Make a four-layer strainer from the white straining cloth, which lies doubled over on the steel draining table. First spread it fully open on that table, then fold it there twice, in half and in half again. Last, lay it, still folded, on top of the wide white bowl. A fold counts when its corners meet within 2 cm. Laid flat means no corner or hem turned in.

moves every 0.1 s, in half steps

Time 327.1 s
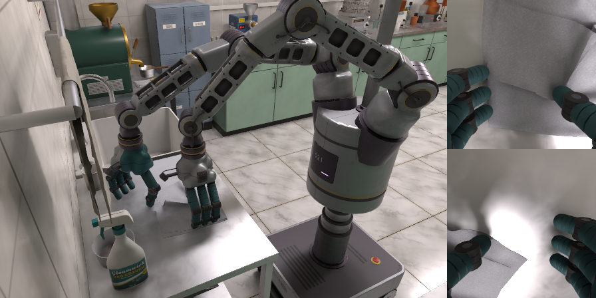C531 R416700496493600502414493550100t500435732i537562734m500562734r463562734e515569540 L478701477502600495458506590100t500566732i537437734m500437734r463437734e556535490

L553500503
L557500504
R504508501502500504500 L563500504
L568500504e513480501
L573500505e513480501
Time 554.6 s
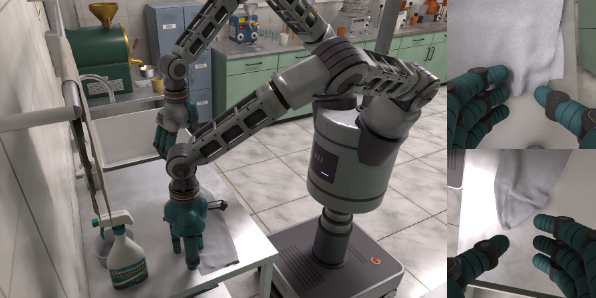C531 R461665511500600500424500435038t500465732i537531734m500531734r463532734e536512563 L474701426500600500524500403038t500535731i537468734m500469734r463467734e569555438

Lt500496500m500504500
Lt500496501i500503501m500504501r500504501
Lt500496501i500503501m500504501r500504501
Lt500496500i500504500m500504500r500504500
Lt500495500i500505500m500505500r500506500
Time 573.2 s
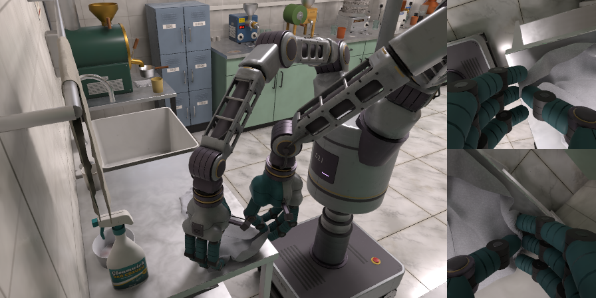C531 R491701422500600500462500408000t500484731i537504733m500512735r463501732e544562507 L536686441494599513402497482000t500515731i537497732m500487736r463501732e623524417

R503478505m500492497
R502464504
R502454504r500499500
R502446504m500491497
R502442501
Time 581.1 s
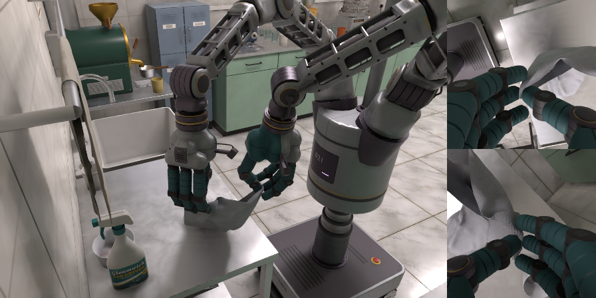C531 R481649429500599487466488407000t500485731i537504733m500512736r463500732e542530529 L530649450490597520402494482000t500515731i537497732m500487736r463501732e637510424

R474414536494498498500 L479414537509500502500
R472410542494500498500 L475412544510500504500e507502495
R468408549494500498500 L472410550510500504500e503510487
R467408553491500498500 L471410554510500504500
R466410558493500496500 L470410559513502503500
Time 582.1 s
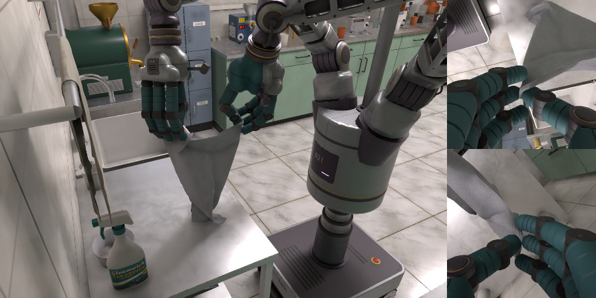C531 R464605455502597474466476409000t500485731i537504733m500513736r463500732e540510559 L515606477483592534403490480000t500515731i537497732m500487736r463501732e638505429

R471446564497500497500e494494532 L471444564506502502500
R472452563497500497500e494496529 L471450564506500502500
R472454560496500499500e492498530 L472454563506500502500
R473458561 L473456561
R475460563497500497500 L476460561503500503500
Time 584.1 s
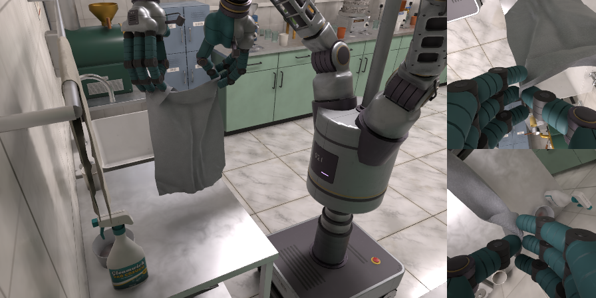C531 R446584491503594466466469411000t500485731i537504733m500513736r463500732e538505581 L498584514482590540403489480000t500515731i537497732m500487736r463501732e619504438

L503498500
hold
hold
hold
hold
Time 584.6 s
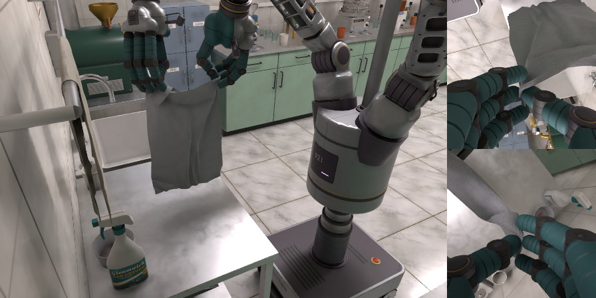C531 R446584491503594466466469411000t500485731i537504733m500513736r463500732e538505581 L498584513482590540403489480000t500515731i537497732m500487736r463501732e619505438

hold
hold
hold
hold
hold
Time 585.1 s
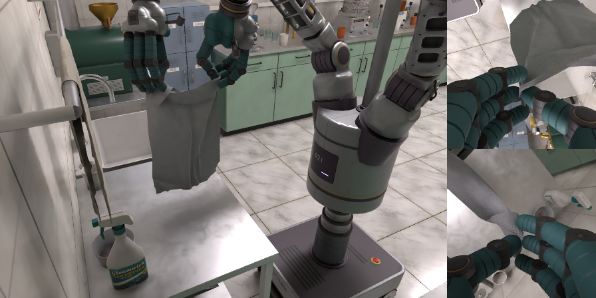C531 R446584491503594466466469411000t500485731i537504733m500513736r463500732e538505581 L498584513482590540403489480000t500515731i537497732m500487736r463501732e619505438

hold
hold
hold
hold
hold
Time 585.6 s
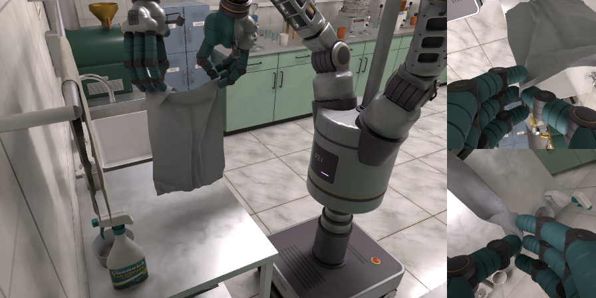C531 R446584491503594466466469411000t500485731i537504733m500513736r463500732e538505581 L498584513482590540403489480000t500515731i537497732m500487736r463501732e619505438

hold
hold
hold
hold
hold
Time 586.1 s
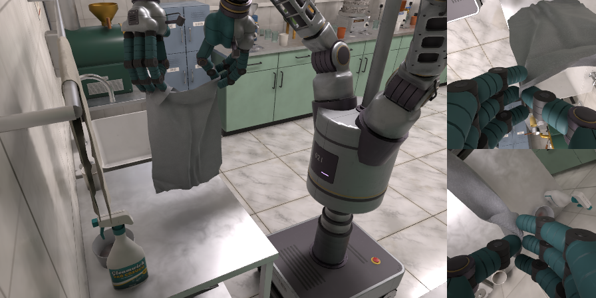C531 R446584491503594466466469411000t500485731i537504733m500513736r463500732e538505581 L498584513482590540403489480000t500515731i537497732m500487736r463501732e619505438

hold
hold
hold
hold
hold
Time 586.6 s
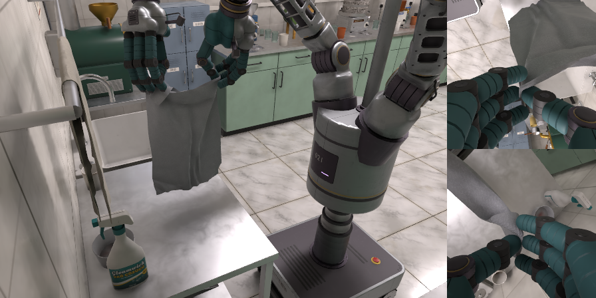C531 R446584491503594466466469411000t500485731i537504733m500513736r463500732e538505581 L498584513482590540403489480000t500515731i537497732m500487736r463501732e619505438

hold
hold
hold
hold
hold
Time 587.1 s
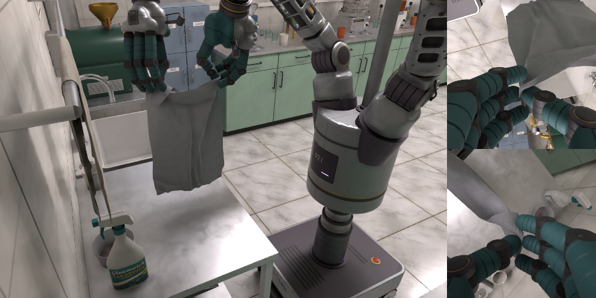C531 R446584491503594466466469411000t500485731i537504733m500513736r463500732e538505581 L498584513482590540403489480000t500515731i537497732m500487736r463501732e619505438

hold
hold
hold
hold
hold
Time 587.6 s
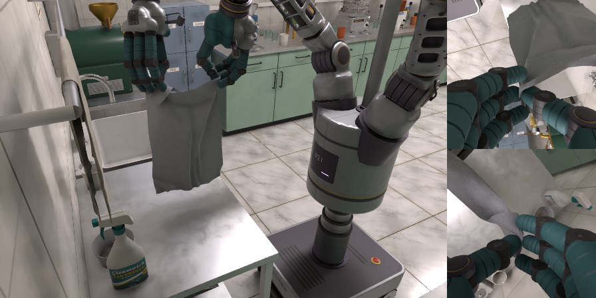C531 R446584491503594466466469411000t500485731i537504733m500513736r463500732e538505581 L498584513482590540403489480000t500515731i537497732m500487736r463501732e619505438

hold
hold
hold
hold
hold
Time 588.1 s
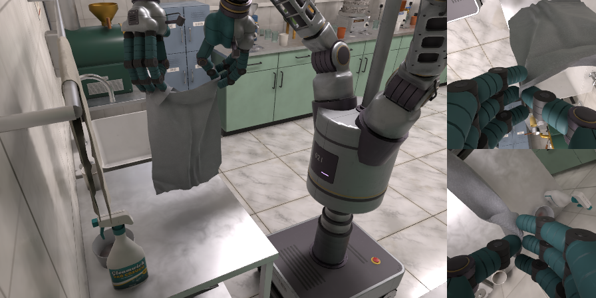C531 R446584491503594466466469411000t500485731i537504733m500513736r463500732e538505581 L498584513482590540403489480000t500515731i537497732m500487736r463501732e619505438

hold
hold
hold
hold
hold
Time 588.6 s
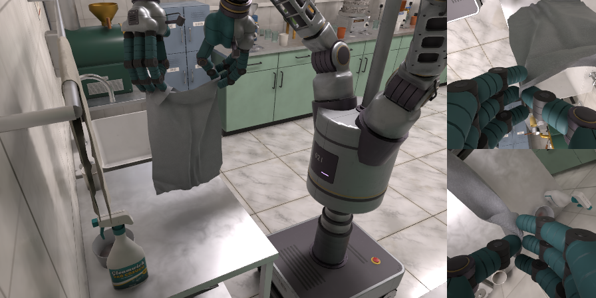C531 R446584491503594466466469411000t500485731i537504733m500513736r463500732e538505581 L498584513482590540403489480000t500515731i537497732m500487736r463501732e619505438

hold
hold
hold
hold
hold
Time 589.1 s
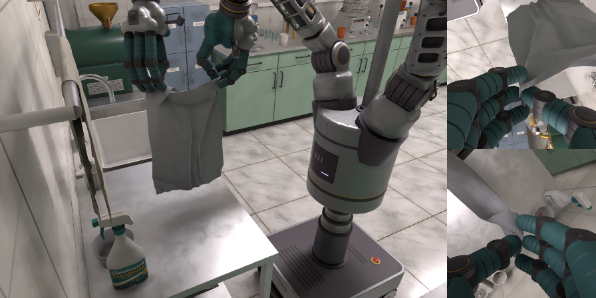C531 R446584491503594466466469411000t500485731i537504733m500513736r463500732e538505581 L498584513482590540403489480000t500515731i537497732m500487736r463501732e619505438

hold
hold
R506518487 L506516487
R508538472 L508536472
R510550461 L510550461
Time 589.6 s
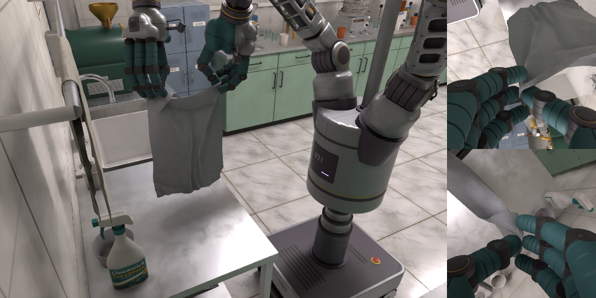C531 R447590487504594466466469411000t500485731i537504733m500513736r463500732e537506580 L498589510481590539403489480000t500515731i537497732m500487736r463501732e620505437

R513548458 L512550455
R517546456 L515548455
R520546456 L520546456
R522548456 L522548453
R522550453 L525550450
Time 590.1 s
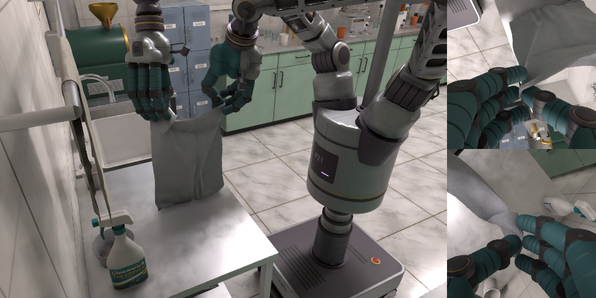C531 R451604475504594467466470411000t500485731i537504733m500513736r463500732e535509574 L502603498481590540403489480000t500515731i537497732m500487736r463501732e624509430

R526550449 L526550446
R531550442 L530550441
R534550437500502503500 L534552437
R538550429 L538552432
R540552426502500501500 L539552428e527536457
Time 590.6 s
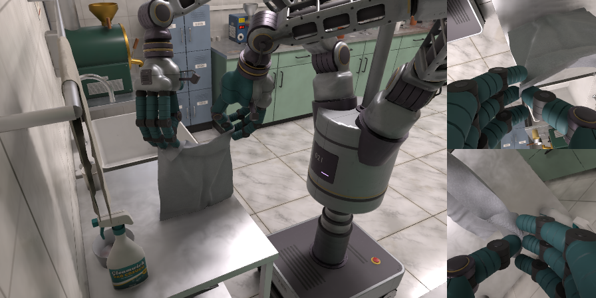C531 R459618458503595468465471411000t500485731i537504733m500513736r463500732e535513564 L510618481481590540403488480000t500515731i537497732m500487736r463501732e632512424

R539552428 L539554425e528562437
R536554428502500501500 L537556426e528574431
R536556431 L536558431e526582433
R535558432500500503500 L535558435e525568447
R534558437500500503500 L534560439e522568453
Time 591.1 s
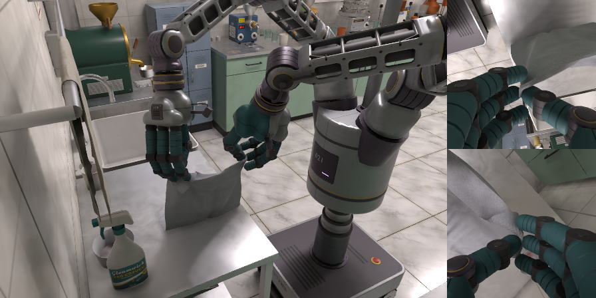C531 R468634438503596471466474410000t500485731i537504733m500513736r463500732e535521549 L519634461481589540403488480000t500515731i537497732m500487736r463501732e643528408

R532558438 L531560440497500497500e521570455
R532562438500500503500 L531562440
R531564440 L531564440e519562466
R531564440500500500500 L533564441496500499500e522570466
R529564443 L531564442
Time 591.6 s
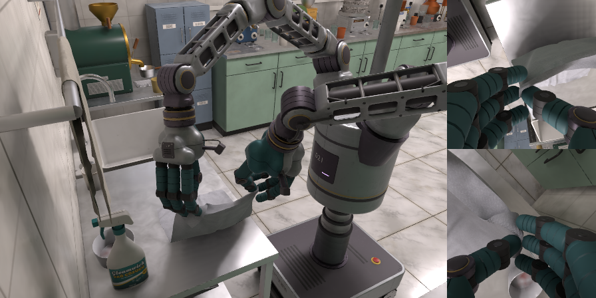C531 R476652421504596473466476409000t500485731i537504733m500513736r463500732e536532533 L527651444482590539403489480000t500515731i537497732m500487736r463501732e651545398

R530564444499500502500 L529564446496500499500
R529562448 L526562449494500498500
R528562450 L526562451
R525564453 L525562453494500498500
R524564452 L526564451493498496500
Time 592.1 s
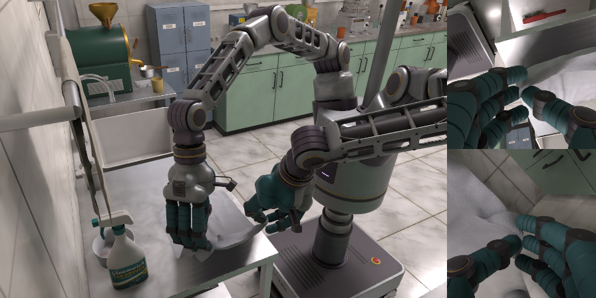C531 R483670407503596474466476409000t500485731i537504733m500513736r463500732e538547520 L534669430483592537402490481000t500515731i537497732m500487736r463501732e655554394

R524564454 L524564454493498496500
R524562457 L524560460491500498500e499536489
R521556460 L524556460491500498500e502538489
R520548462 L520548462e505542488
R519542463 L519542463494498498500e510546488
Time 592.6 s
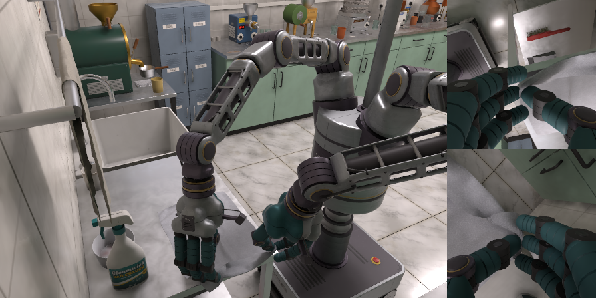C531 R488686395503596474466476409000t500485731i537504733m500513736r463500732e541563510 L539685418485593532402491481000t500515731i537497732m500487736r463501732e657563392

R519538466 L520538467494500498500e512558486
R519534469 L519534469493500499500e513560488
R516530469 L516530469e516556490
R516526472495502503500 L515524471496498499500e515556492
R514522475 L514520475e509558492
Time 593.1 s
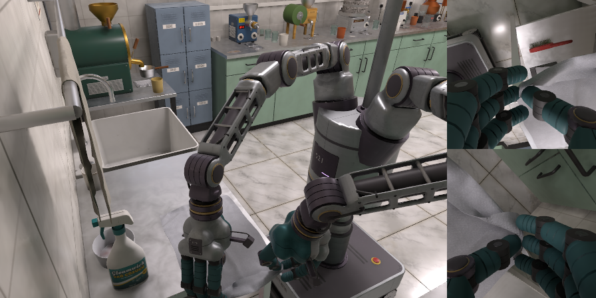C531 R492695386502596472466475410000t500485731i537504733m500513736r463500732e545576503 L544694409486595529402492481000t500515731i537497732m500487736r463501732e662577389

R509510487 L508510488496500499500e507542495
L504502498e494520498
hold
hold
hold
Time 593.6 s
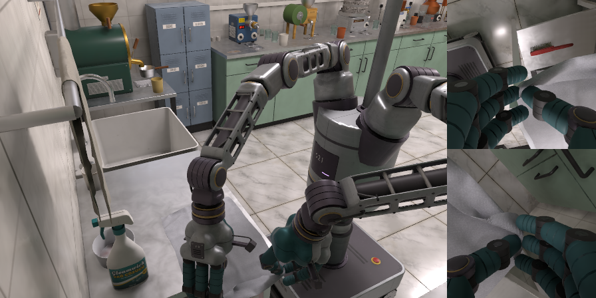C531 R493696385502596472466474410000t500485731i537504733m500513736r463500732e545578502 L544696408487595528402492481000t500515731i537497732m500487736r463501732e664581388

R503496503
hold
hold
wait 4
Rt500502498i500506501m500497498r500507502
Rt500487500i500519502m500513499r500524503
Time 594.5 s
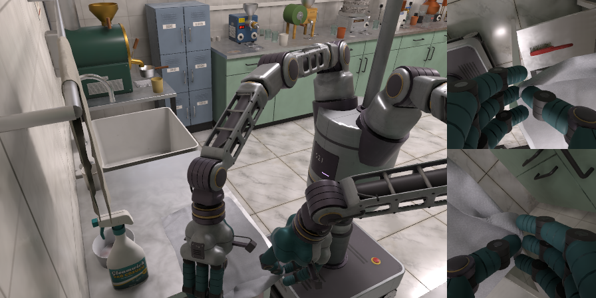C531 R493696385502596471466474410000t500485731i537505733m500513736r463501732e545578502 L544696407487595528402492481000t500515731i537497732m500487736r463501732e664581388

Rt500475501i500528502m500521499r500532502
Rt500474501i500522500m500518499r500524500
Rt500481501i500520500m500519500r500519500
Ri500513500r500513500
hold
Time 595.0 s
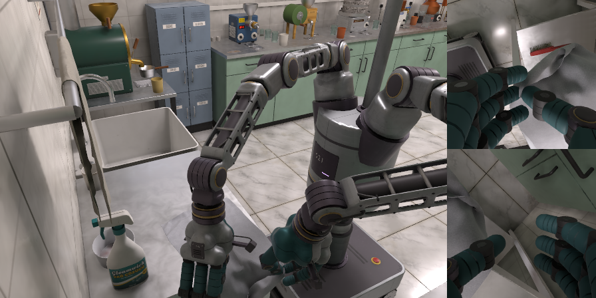C531 R493696385502596471466474410052t500458732i537537734m500538734r463536734e545578502 L544696407487595528402492481000t500515731i537497732m500487736r463501732e664581388

hold
hold
hold
hold
hold
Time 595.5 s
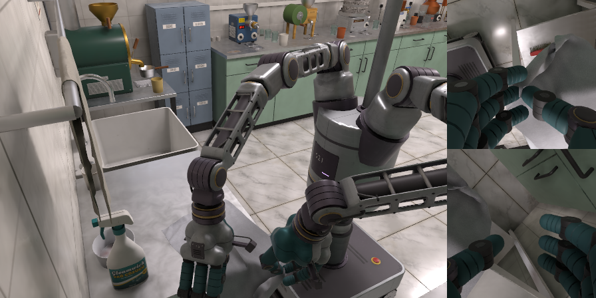C531 R493696385502596471466474410056t500457732i537541734m500541735r463541734e545578502 L544696407487595528402492481000t500515731i537497732m500487736r463501732e664581388

hold
hold
hold
hold
hold
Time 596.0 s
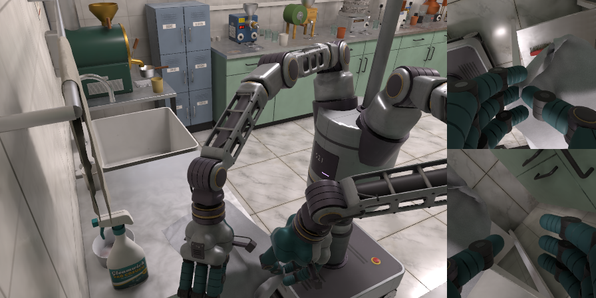C531 R493696385502596471466474410056t500457732i537541734m500541735r463541734e545578502 L544696407487595528402492481000t500515731i537497732m500487736r463501732e664581388

R502494504
R502484504
R502470507502500501500
R502448513504500501500
R504430520507500501500
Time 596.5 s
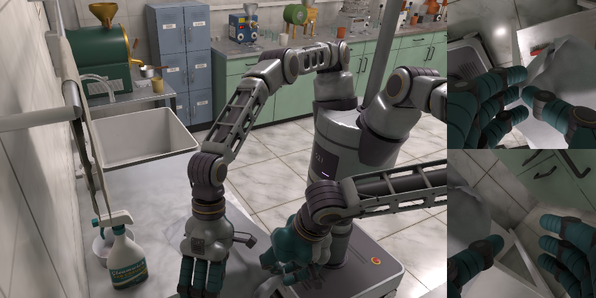C531 R493691385501596472466474410056t500457732i537541734m500541735r463541734e546573503 L544696407487595528402492481000t500515731i537497732m500487736r463501732e664581388

R503430524510500498500
R500442527510502498500
R497460540511508499500
R492470552511514499500
R485474569513518498500
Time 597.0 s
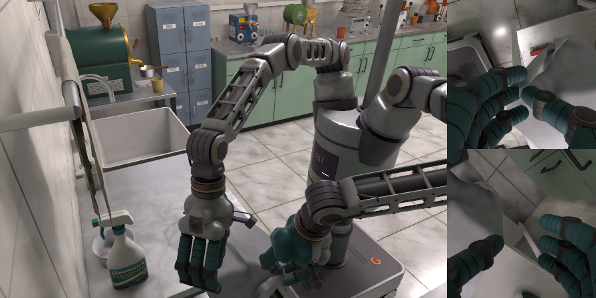C531 R492678393500598480461482410056t500457732i537541734m500541735r463541734e547562505 L544696407487595528402492481000t500515731i537497732m500487736r463501732e664581388

R479476582515522497500
R473478593517526496500
R470482599518528497500
R465486602518528497500
R466488597518526497500
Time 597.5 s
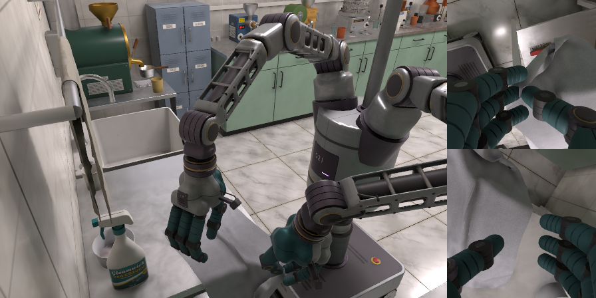C531 R485674417499600492440493420056t500457732i537541734m500541735r463541734e545549512 L544696407487595528402492481000t500515731i537497732m500487736r463501732e664581388

R461494593515524497500
R462498586511524496500
R463506585507524498500
R462512584504522498500
R461520585503522500500
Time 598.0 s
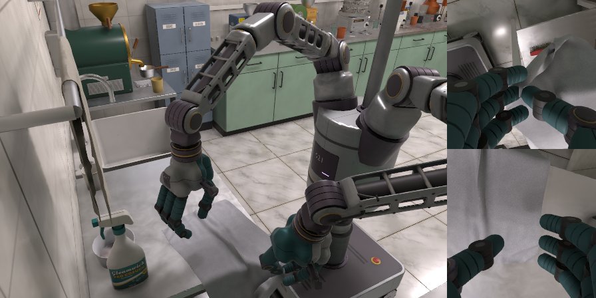C531 R475676439500600499424499435056t500457732i537541734m500541735r463541734e541543519 L544696407487595528402492481000t500515731i537497732m500487736r463501732e664581388

R462526584503522500500e482500521
R460534582502522501500e479506519
R459540581500522500500e473512522
R455544583500522500500
R456546581500520500500
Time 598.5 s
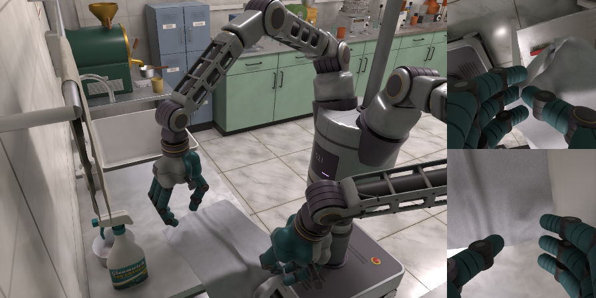C531 R464686460500600500412500452056t500457732i537541734m500541735r463541734e535542527 L544696407487595528402492481000t500515731i537497732m500487736r463501732e664581388

R473532556500512500500
R489512525502506501500
hold
hold
hold
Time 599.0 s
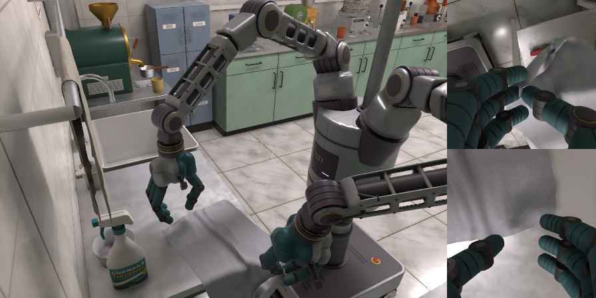C531 R460691467500600500409500458056t500457732i537541734m500541735r463541734e532543529 L544696407487595528402492481000t500515731i537497732m500487736r463501732e664581388

hold
hold
R502494504
hold
hold
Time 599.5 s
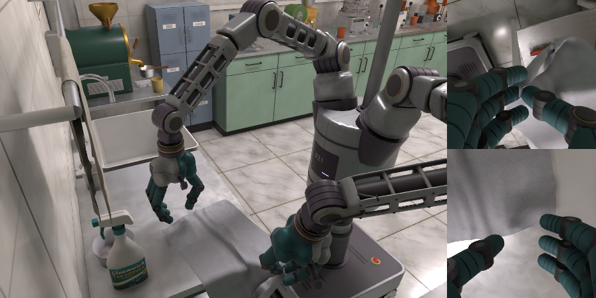C531 R460690467500600500409500458056t500457732i537541734m500541735r463541734e532543529 L544696407487595528402492481000t500515731i537497732m500487736r463501732e664581388

hold
hold
R500496503
hold
hold
R511510478500490500500
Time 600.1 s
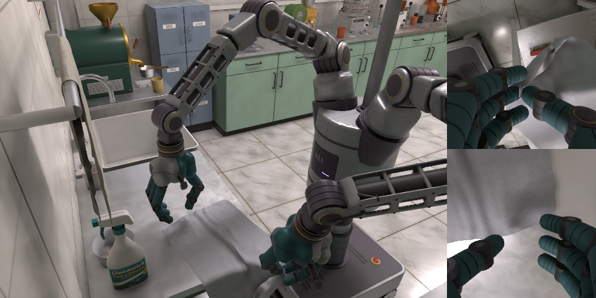C531 R460690467500600500410500457056t500457732i537541734m500541735r463541734e532543529 L544696407487595528402492481000t500515731i537497732m500487736r463501732e664581388

R518522455500480500500
R520528446500478500500
R515524455499480502500
R511520472499486502500
R509516487
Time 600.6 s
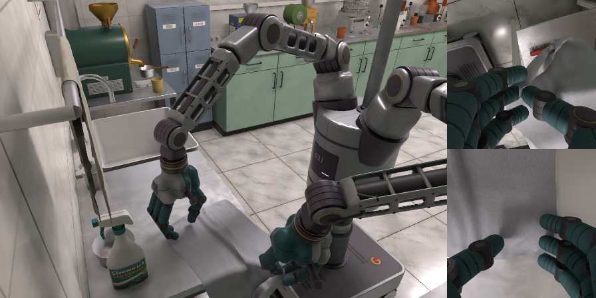C531 R464698456500600501418501443056t500457732i537541734m500541735r463541734e533552523 L544696407487595528402492481000t500515731i537497732m500487736r463501732e664581388

R504514498497498500500
R502514501
R500512503
R502508501
hold
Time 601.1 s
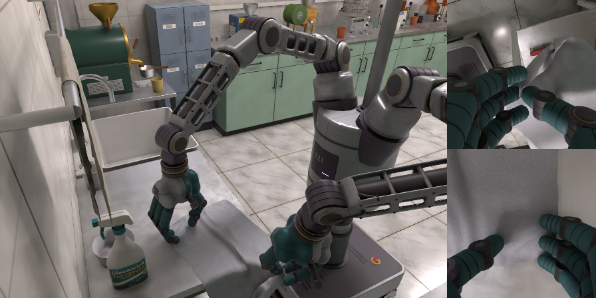C531 R464701455500600500418500442056t500457732i537540734m500541734r463541734e532554522 L544696407487595528402492481000t500515731i537497732m500487736r463501732e664581388

R502502504
hold
Rr500500501
Lt500492496m500510496
Ri500501501 L496496499t500500498i500491501m500501498r500490502
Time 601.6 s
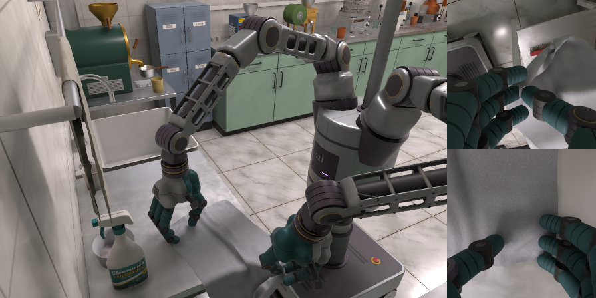C531 R464701455500600500418500442056t500457732i537540734m500541734r463540734e532554522 L544696407487595528402492481000t500515731i537497732m500487736r463501732e664581388

L490496496t500516501i500475503m500484499r500476503
L487496497501498498500t500525501i500467502m500481498r500469502
Rr500501500 L489496498501496498500t500527501m500482499
L490496499500496500500i500483500m500483500r500480500
L493496499500494500500t500509500r500487500
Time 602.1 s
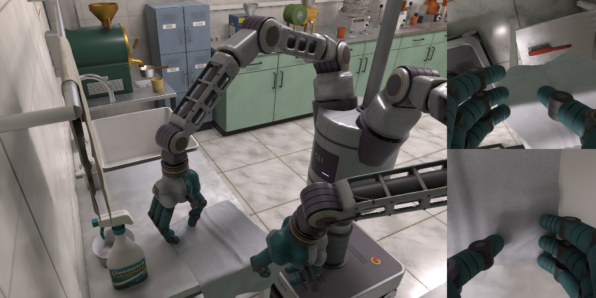C531 R464701455500600500418500442056t500457732i537540735m500541734r463540734e532554522 L541696406487595528403493479049t500542731i537462734m500464734r463466734e661582388

L496496499498494499500
L497496500500492497500r500496500
L496496502501492498500
L499496502501492498500
Ri500502500r500502500 L502492501500490497500
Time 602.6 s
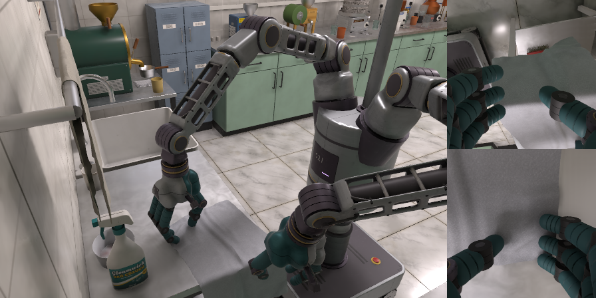C531 R464701455500600500418500442056t500457732i537540735m500541734r463540734e532554523 L540696406487595528404495472056t500544732i537459735m500460734r463460734e659581388

L502482501501486496500
L504460501501478493500e500478503
Rr500501501 L507440501502470491500
L510430501504466490500
Ri500501501 L509436502502464489500
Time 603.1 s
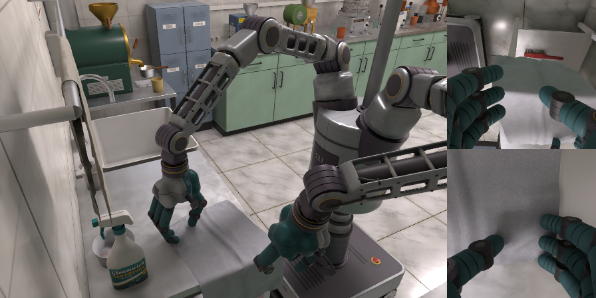C531 R464701455500600500418500442056t500457732i537541734m500541734r463541734e532554522 L542684405486595527414502448056t500544732i537459735m500460734r463460734e661572390

L504452511503466487500
L499466523504466490500e485474505
L490474539504466490500
L484474555504464490500
L477476573504464490500
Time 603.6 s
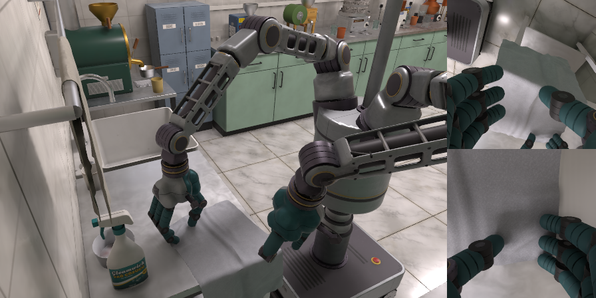C531 R464701455500600500418500442056t500457732i537541735m500541734r463541735e532554522 L540676414487596525437512423056t500544732i537459735m500460734r463460734e659560392

L472476581504464490500e457470510
L468480589504466490500e448474511
Rt500499499 L465482592504466490500e441476513
L464486593504466490500e436480513
L463488592505466491500
